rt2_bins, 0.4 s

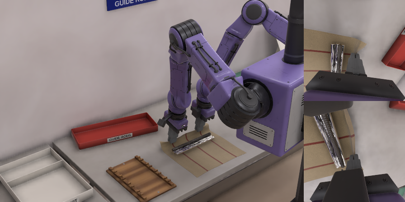R 457 -52 837, 21 -3 -98, 97 -14 21, 2. L 478 89 836, 21 -3 -98, 97 -14 21, 2. Base. Camera -582 1209 1815, 64 -61 -46, -70 -72 -2

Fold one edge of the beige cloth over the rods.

0 128 128 128 128 128 128 240 128 128 128 128 128 128 241 128 128 128
